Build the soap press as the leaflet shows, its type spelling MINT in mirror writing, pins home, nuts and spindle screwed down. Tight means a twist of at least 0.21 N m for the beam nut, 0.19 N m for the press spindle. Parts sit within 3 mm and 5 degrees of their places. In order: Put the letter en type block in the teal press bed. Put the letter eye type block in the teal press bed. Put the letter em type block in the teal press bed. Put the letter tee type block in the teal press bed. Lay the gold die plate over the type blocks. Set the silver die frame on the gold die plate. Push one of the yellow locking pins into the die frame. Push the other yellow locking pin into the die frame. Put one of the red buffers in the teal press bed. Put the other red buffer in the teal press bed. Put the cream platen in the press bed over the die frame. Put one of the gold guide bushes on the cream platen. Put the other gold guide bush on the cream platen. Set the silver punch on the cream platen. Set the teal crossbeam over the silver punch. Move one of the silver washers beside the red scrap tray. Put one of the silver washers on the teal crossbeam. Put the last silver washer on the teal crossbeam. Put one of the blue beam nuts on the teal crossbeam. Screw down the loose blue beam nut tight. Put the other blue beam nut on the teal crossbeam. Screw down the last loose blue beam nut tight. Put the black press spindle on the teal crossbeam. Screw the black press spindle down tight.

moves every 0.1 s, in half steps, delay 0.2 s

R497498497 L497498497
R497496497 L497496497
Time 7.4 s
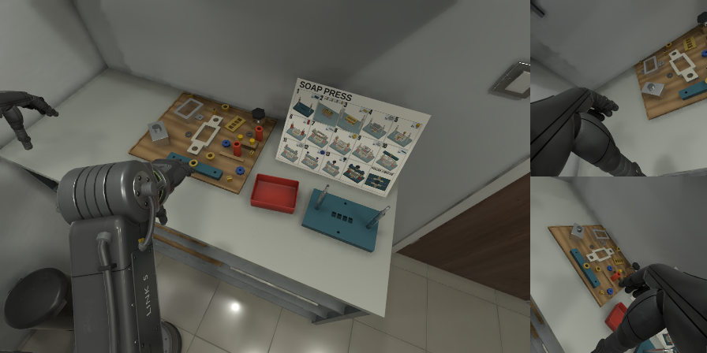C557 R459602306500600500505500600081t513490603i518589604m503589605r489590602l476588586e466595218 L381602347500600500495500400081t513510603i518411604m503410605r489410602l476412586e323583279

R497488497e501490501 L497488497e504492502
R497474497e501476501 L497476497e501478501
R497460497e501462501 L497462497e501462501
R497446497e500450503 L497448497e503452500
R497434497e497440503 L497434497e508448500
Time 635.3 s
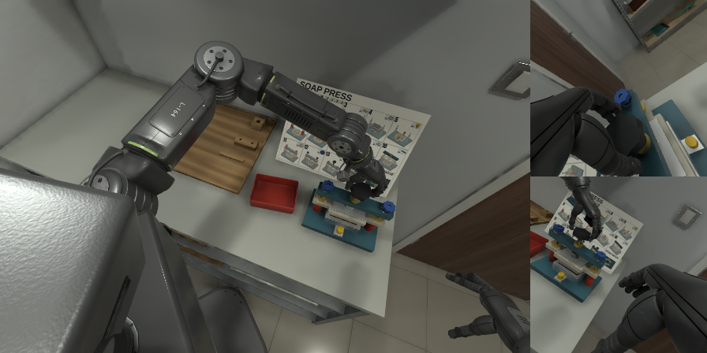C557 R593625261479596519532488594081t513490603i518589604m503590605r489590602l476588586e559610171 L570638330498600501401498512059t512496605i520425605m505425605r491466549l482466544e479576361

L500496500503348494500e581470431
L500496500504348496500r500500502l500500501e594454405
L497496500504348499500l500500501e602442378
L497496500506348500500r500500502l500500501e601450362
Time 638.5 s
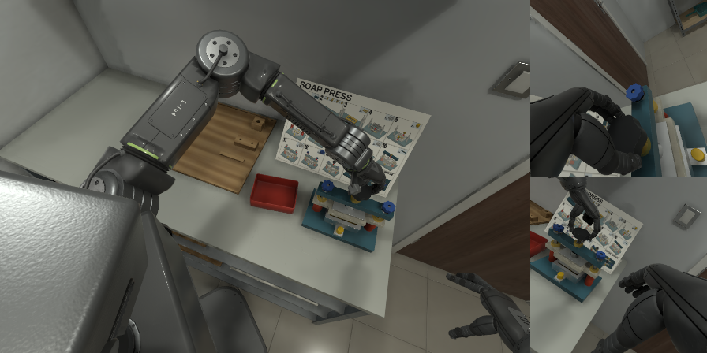C557 R593625261479596519532488594081t513490603i518589604m503590605r489590602l476588586e559611171 L570638330500600501401500490046t514490605i521433605m505432605r492464547l482465542e482569357

hold
hold
hold
hold
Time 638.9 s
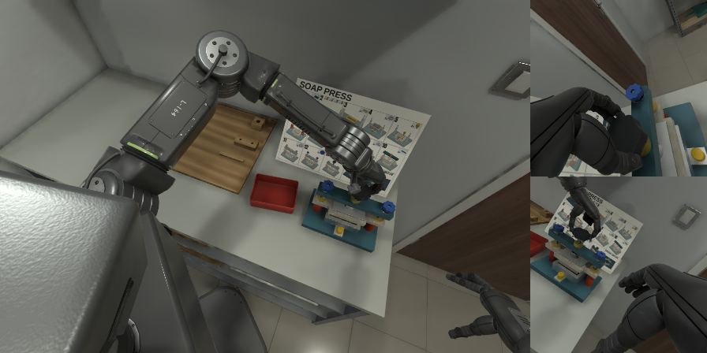C557 R593625261479596519532488594081t513490603i518589604m503590605r489590602l476588586e559611171 L570638330499600501401500490046t514490605i521433605m506432605r492464547l482465542e482569358

L496498501500504500500
L496498501500506500500
L497498500500508500500
hold
L497500500500506500500
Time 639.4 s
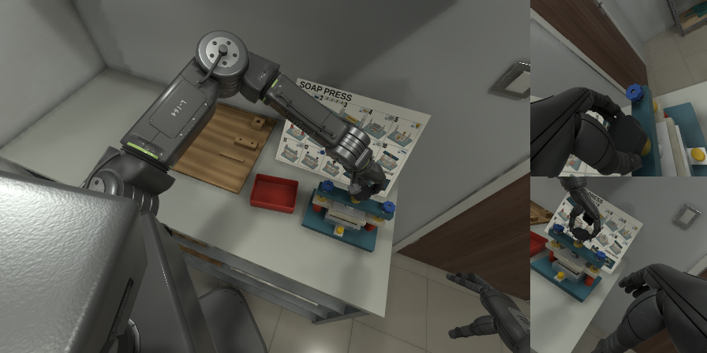C557 R593625261479596519532488594081t513490603i518589604m503590605r489590602l476588586e559611171 L570638330499600501400500490046t513491605i521433605m506432605r492464547l482465542e482569358

Lt495469492
hold
hold
L497498500t496477495i499512498m500512497
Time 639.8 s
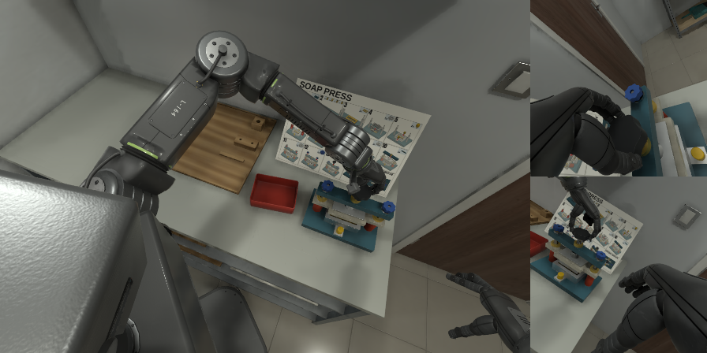C557 R593625261479596519532488594081t513490603i518589604m503590605r489590602l476588586e559611171 L570638330500600501400500492046t514491605i521433605m506432605r492464547l482465542e481569358

L497496500t498492499i500504499m500504499
L497494500t500501500i500499500m500499500
L496492501t500501500i500498500
L497486500t499501500i500498500m500498500
L497478500t499501500i500498500m500498500
L497462500t499505500i500495500m500494500r500500501l500501501
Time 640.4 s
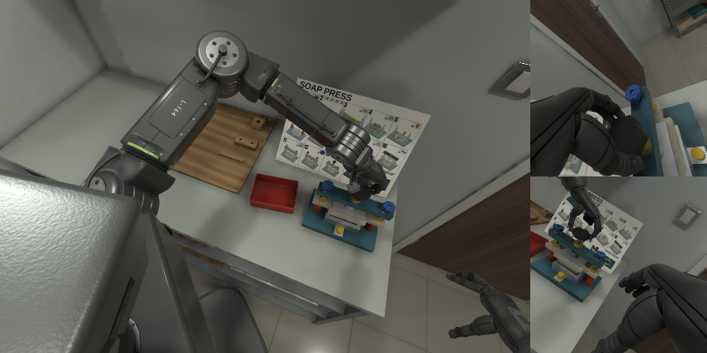C557 R593625261479596519532488594081t513490603i518589604m503590605r489590602l476588586e559611171 L570638330499600501400499493050t515493605i521431605m505431605r492464547l482465542e481569358

L497450500t499508500i500491500m500491500r500502503l501502502
L496446498t499506500i499493500m500493500r500501505l500501503
L496452498t499502500m500497500r500501503l501502504e493478496
L496466498r500500502l500501505
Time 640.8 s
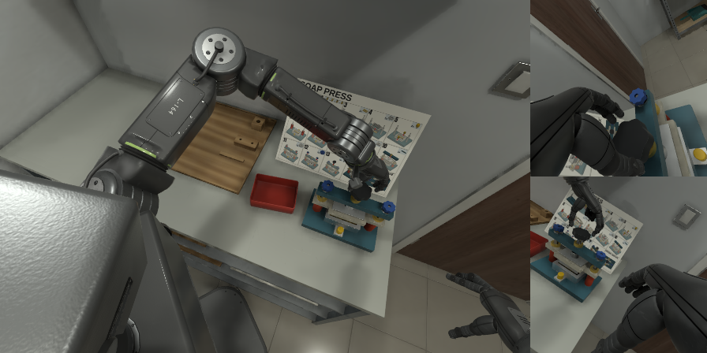C557 R593625261479596519532488594081t513490603i518589604m503590605r489590602l476588586e559611171 L570633330500600501400500493060t513498605i521426605m505425606r492465548l482466543e480567358

Lt500499500r500500502
hold
Lr500500502
Lr500500502l501500501
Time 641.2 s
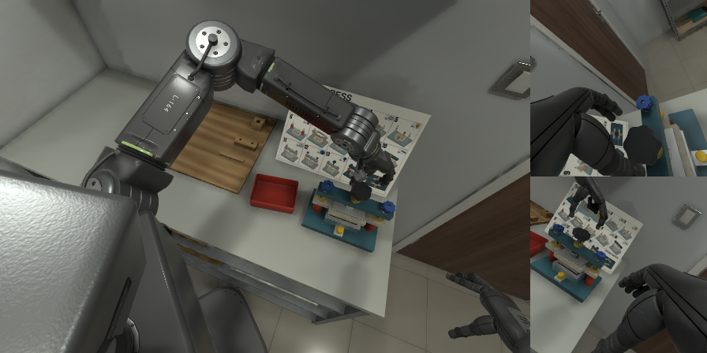C557 R593625261479596519532488594081t513490603i518589604m503590605r489590602l476588586e559610171 L570627330499600501400500493066t513500605i520422605m505422605r492466552l482467549e479565357

hold
L496496498
L493482496
L486464491
L469448479
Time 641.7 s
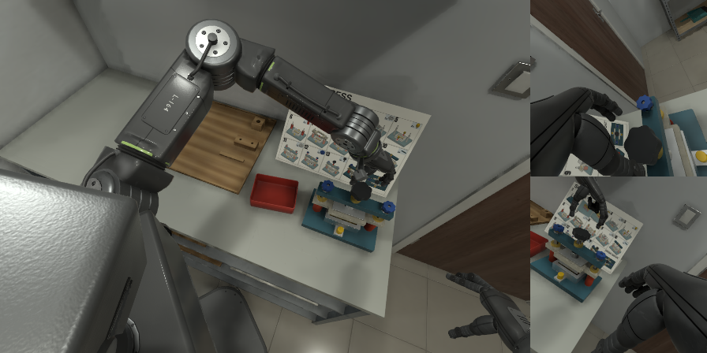C557 R593625261479596519532488594081t513490603i518589604m503590605r489590602l476588586e559610171 L570627330499600501400499493065t513500605i520422605m505422605r492466555l482467550e479564357

L451440466
L440446460
L439456462e463470502
L454472472
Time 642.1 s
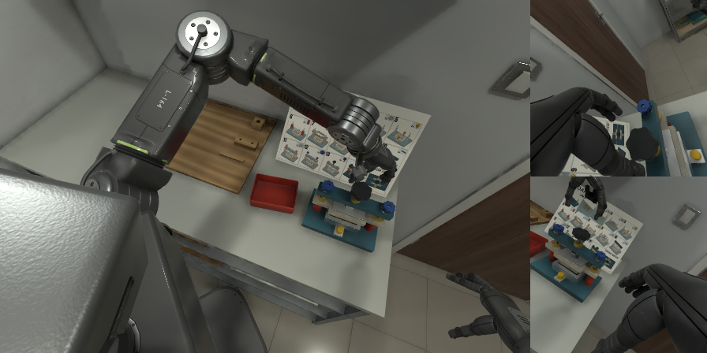C557 R593625261479596519532488594081t513490603i518589604m503590605r489590602l476588586e559610171 L566619327500600501400500493065t513500605i520422605m505422605r492466555l483467550e476561358

hold
hold
hold
hold
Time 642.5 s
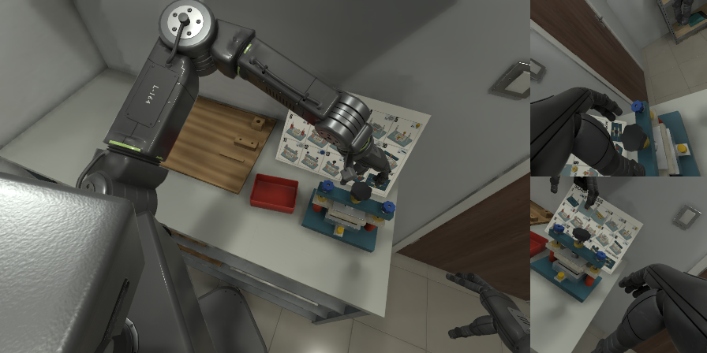C557 R593625261479596519532488594081t513490603i518589604m503590605r489590602l476588586e559611171 L559615323500600501400500493065t513500605i520422605m505422605r492466555l483467550e471557358

hold
hold
hold
hold
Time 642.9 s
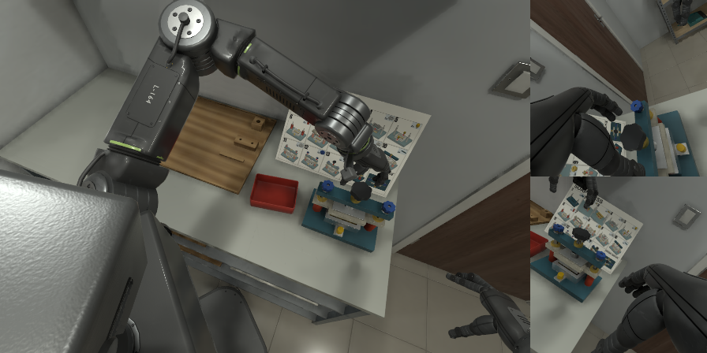C557 R593625261479596519532488594081t513490603i518589604m503590605r489590602l476588586e559611171 L559615323499600501400499493065t513500605i520422605m505422605r492466555l483467550e471557358

hold
hold
hold
hold
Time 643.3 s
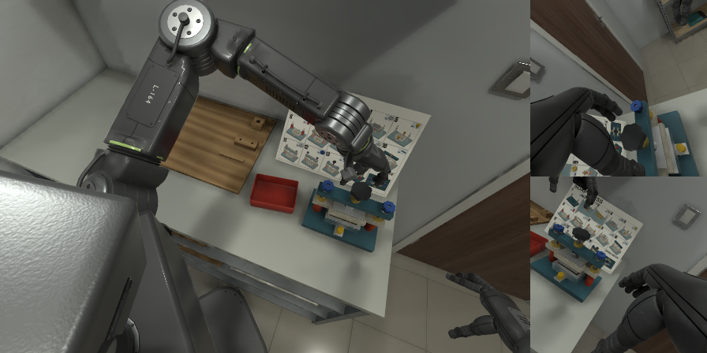C557 R593625261479596519532488594081t513490603i518589604m503590605r489590602l476588586e559611171 L559615323499600501400499493065t513500605i520422605m505422605r492466555l483467550e471557358

done
